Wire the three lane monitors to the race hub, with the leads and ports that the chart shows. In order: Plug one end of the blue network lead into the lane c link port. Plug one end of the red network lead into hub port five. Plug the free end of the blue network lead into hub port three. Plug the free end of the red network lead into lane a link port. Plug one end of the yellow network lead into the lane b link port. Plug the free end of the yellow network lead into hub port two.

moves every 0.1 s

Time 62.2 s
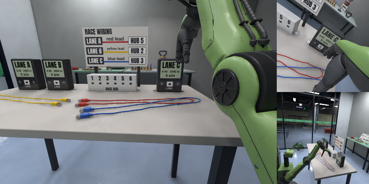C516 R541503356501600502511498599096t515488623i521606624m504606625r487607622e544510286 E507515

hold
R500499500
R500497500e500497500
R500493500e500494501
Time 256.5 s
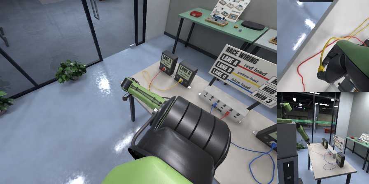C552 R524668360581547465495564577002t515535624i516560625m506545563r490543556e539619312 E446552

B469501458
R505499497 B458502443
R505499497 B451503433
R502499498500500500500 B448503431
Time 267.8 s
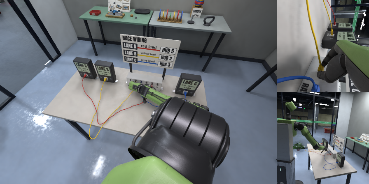C552 R492677406509559580401494515001t516536624i516559625m506545563r490543556e551616311 E446552

R503501507501501500500
R504500509
R504501510502501499500
R505501512
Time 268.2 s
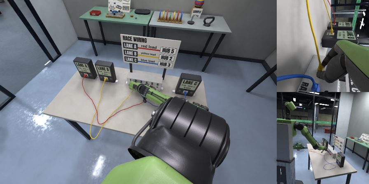C552 R493677409509558581401494516001t517536624i516559625m506545563r490543556e550616313 E446552

R506501513
R505501511501501500500
hold
hold
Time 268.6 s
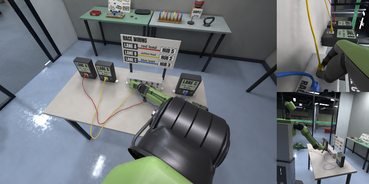C552 R493677411510557581402493516001t519536624i516559625m506545563r490543556e549616314 E446552

R504502506t499523490i504477490
R503502503500500499500t499519492i503480492
R502501501t498516494i503483494
R501501499499500500500t499514495i503485495
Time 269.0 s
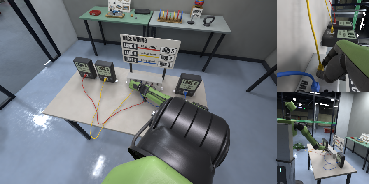C552 R493677409509558581401494516001t518536624i516560625m506545563r490543556e550616312 E446552

R500500496t499512496i502486495
R499500495499500500500t500511497i502487496
R499500495t500510497i501488496
R499500496t501510497
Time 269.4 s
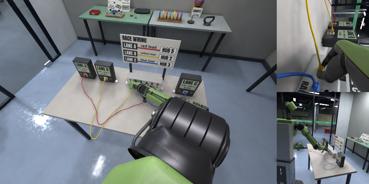C552 R492677408509558581401494516002t516535624i515561625m506545563r490543556e551615311 E446552

Rt502510497
R498500497i502489497
Rt502507498i502492498
R499500497t500503499i500497499
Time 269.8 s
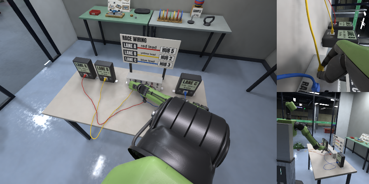C552 R492677408509558581401494516003t516535624i516561626m506545563r490543556e550616311 E446552

Rt500499500i500501500
R500500498t500498500i499502500
R500500498t500497500i499503500
Rt500496500i499504500
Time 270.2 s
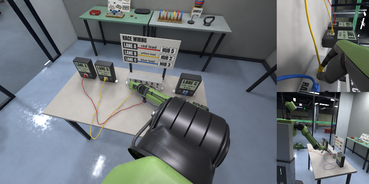C552 R492677407509559580401494516006t516533624i515563626m506545563r490543556e551616311 E446552

Rt500490500i500509500m500498503r500498504
Ri500507500m500499507r500499505
Rm500500506r500499505
Rm500500506r500499506
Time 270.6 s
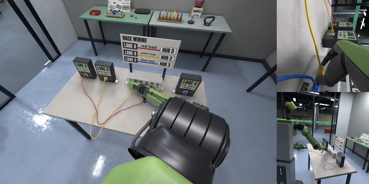C552 R492677407509559580401494516019t515524624i515571626m506543569r490542560e551616311 E446552

Rm500500502r500499505
Rt499499500m500500502r500499504
Rm500500502
hold
Rt499498500m500500502r500500501
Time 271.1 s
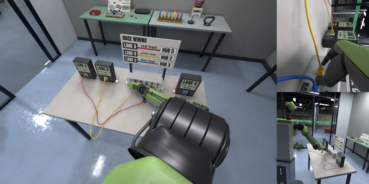C552 R492677407509559580401494516019t515523624i515571626m506543572r490540565e551616311 E446552

R500497495499499500500m500500502
R499493490
R498489486498499500500t500499500
R496487484498499499500t500501500
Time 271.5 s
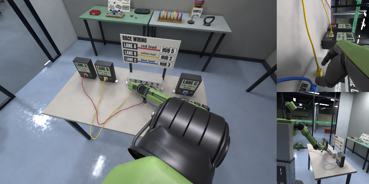C552 R492675404508560579401494515020t515522624i515571626m506543574r490541566e555614310 E446552

R495483480498498499500
R494480475497498499500
R493476469496498499500
R492476466496499498500
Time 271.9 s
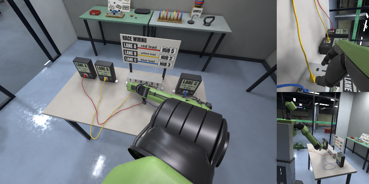C552 R489667394508563577401496513019t515523624i515571626m506543574r490541566e563610310 E446552

R495483476497499499500
R498494490
hold
hold
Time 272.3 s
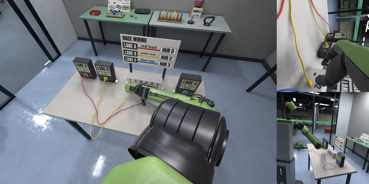C552 R488663388508565576401498512019t515523624i515571626m506543574r490541566e567607310 E446552

R500500500
hold
R497492492500499499500t500492500i500508500
R493480479500496498500t500484500i500516500
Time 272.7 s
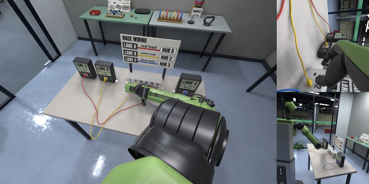C552 R488663387507565576401498511021t515522624i515573626m506543574r490541566e568606310 E446552

R489472468500494497500t500476500i500523499
R489471462500494497500t500473499i500525498
R490474462499495497500t500479498i500519498
R492478465499495497500
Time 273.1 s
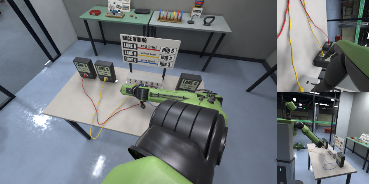C552 R483651373504565576400502503066t515492624i515602624m506543574r490541566e573600312 E446552

R495483469499495498500
R497486474499496498500
R498490481499497499500
R499495491
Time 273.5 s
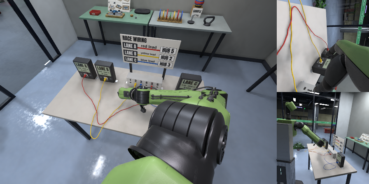C552 R481645362501566575400505498071t515488623i515605624m506543574r490541566e576596313 E446552

hold
R500500500
R500500500
hold
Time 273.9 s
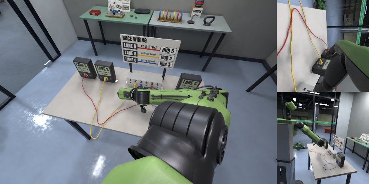C552 R481645361501566575400505497071t515488623i515605624m506543574r490541566e576595313 E446552

hold
hold
hold
hold
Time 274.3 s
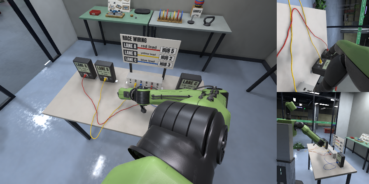C552 R481645361501566575400505497071t515488623i515605624m506543574r490541566e576595313 E446552

hold
hold
hold
hold
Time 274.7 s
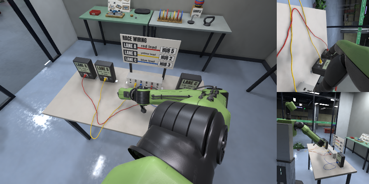C552 R481645361501566575400505497071t515488623i515605624m506543574r490541566e576595313 E446552

done
